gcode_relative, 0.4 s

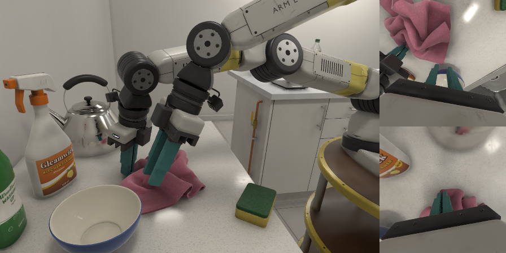R 845 -104 927, 15 -16 -97, -57 -82 5, 4. L 783 48 1004, 40 6 -91, -26 96 -5, 26. Camera 791 474 1278, -17 -91 -38, -98 17 3

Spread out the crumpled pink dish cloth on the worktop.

T1 G91 G1 X-1.7 Y-7.5 Z20.8 A0.0 B0.0 C0.0 S5.8
T2 G91 G1 X9.9 Y-0.9 Z-23.9
